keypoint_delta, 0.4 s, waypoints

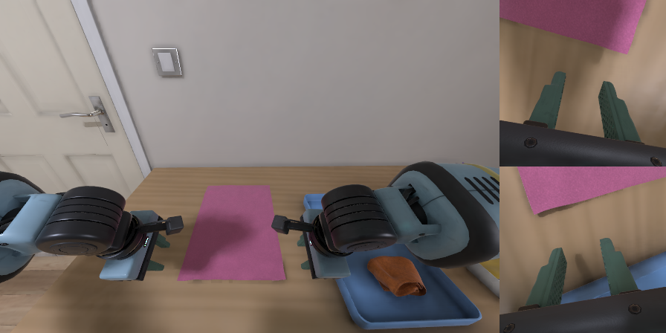R 127 375 219, -6 95 32, -1 -32 95, 36. L -205 376 216, 5 95 32, 1 32 -95, 36. Base. Head 0 32. Camera 1193, 0 53 85, 100 0 0

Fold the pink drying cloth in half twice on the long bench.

R494464616508499434507526449 L503466615495499433494525448 B500500500
